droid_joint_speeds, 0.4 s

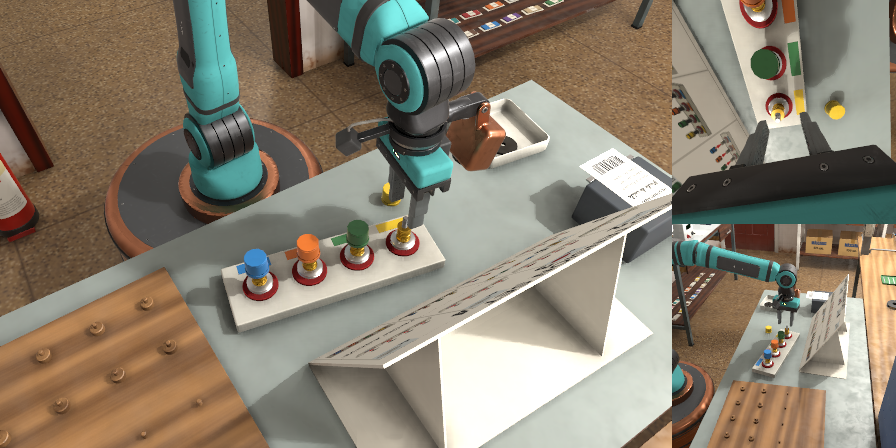R joints 20 4 98 0 78 -77, 658 -214 95, 0 0 -100, -84 54 0, 44. Camera 866 -693 664, -36 54 -76, 83 55 -1

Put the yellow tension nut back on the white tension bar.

[-0.17, -0.24, 0.28, 0.00, -0.04, -1.18, 0.60]
